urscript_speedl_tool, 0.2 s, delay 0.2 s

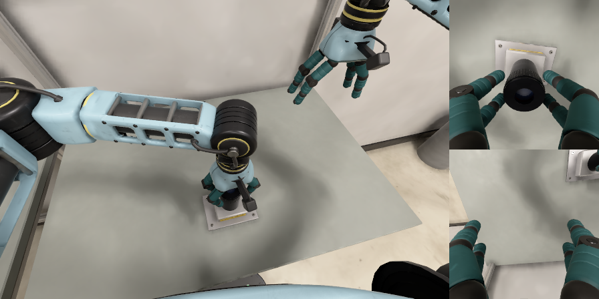R 218 278 360, 0 100 0, -99 0 -15, 112, tips 19 -66 131, 19 66 131, -19 66 131, -19 -66 131. L 13 443 197, -1 100 1, -94 0 -35, 50, tips 19 33 131, 19 -33 131, -19 -33 131, -19 33 131. Base. Camera 556, 0 81 58, 100 0 0

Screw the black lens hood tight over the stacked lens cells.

speedl(in_tool([0.000, 0.000, 0.000, 0.00, 0.00, 0.00]), a=5) # right
rq_move(0) # right
set_thumb([0.000, 0.000, 0.000]) # right
set_index([0.000, 0.000, 0.000]) # right
set_middle([0.000, 0.000, 0.000]) # right
set_ring([0.000, 0.000, 0.000]) # right
speedl(in_tool([-0.001, 0.000, -0.003, 0.00, -0.02, -2.17]), a=5) # left
rq_move(141) # left
set_thumb([0.000, 0.000, 0.000]) # left
set_index([0.000, 0.000, 0.000]) # left
set_middle([0.000, 0.000, 0.000]) # left
set_ring([0.000, 0.000, 0.000]) # left
set_base([0.000, 0.000, 0.00])
